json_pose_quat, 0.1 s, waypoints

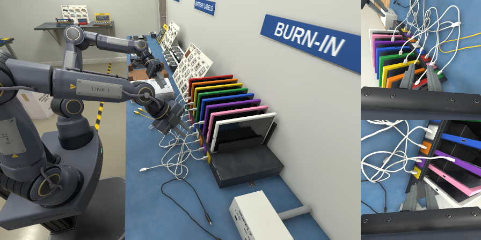R 565 -153 175, 62 -8 -78, 73 42 54, 15. L 539 189 199, 36 -70 -62, -28 55 -79, 24. Base. Camera 432 -585 607, 20 74 -64, 97 -24 1
{"right": {"position": [0.565, -0.153, 0.175], "rotation": [0.297, 0.518, 0.789, 0.146], "gripper": 0.015}, "left": {"position": [0.539, 0.189, 0.199], "rotation": [0.102, -0.209, 0.874, -0.427], "gripper": 0.024}, "base": [0.000, 0.000, 0.000]}

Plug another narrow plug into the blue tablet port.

{"right": {"position": [0.563, -0.153, 0.173], "rotation": [0.283, 0.562, 0.771, 0.104], "gripper": 0.018}, "left": {"position": [0.539, 0.188, 0.199], "rotation": [0.103, -0.208, 0.874, -0.427]}}
